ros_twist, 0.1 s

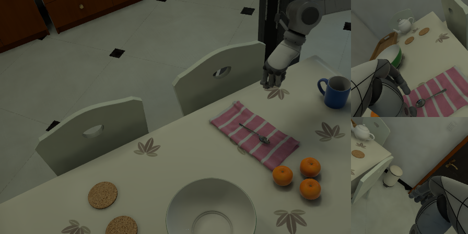R 552 104 401, 0 0 -100, 100 0 0, 104, tips 9 -10 133, 25 112 135, 7 113 135, -11 113 131. L 392 596 194, 1 0 -100, -95 -31 -1, 14, tips 16 -30 122, 18 -72 124, 7 -47 80, -11 -44 71. Camera 956 1273 1057, -20 -63 -75, -89 44 -13

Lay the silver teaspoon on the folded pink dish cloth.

right_twist: {linear: {x: 0.000, y: 0.000, z: 0.000}, angular: {x: 0.00, y: 0.00, z: 0.00}}
right_gripper: {position: 0.104}
right_thumb: {thumb_x: 0.000, thumb_y: 0.000, thumb_z: 0.000}
right_index: {index_x: 0.000, index_y: 0.000, index_z: 0.000}
right_middle: {middle_x: 0.000, middle_y: 0.000, middle_z: 0.000}
right_ring: {ring_x: 0.000, ring_y: 0.000, ring_z: 0.000}
left_twist: {linear: {x: -0.008, y: 0.001, z: 0.008}, angular: {x: 0.00, y: 0.00, z: 0.00}}
left_gripper: {position: 0.014}
left_thumb: {thumb_x: 0.000, thumb_y: 0.000, thumb_z: 0.000}
left_index: {index_x: 0.000, index_y: 0.000, index_z: 0.000}
left_middle: {middle_x: 0.000, middle_y: 0.000, middle_z: 0.000}
left_ring: {ring_x: 0.000, ring_y: 0.000, ring_z: 0.000}
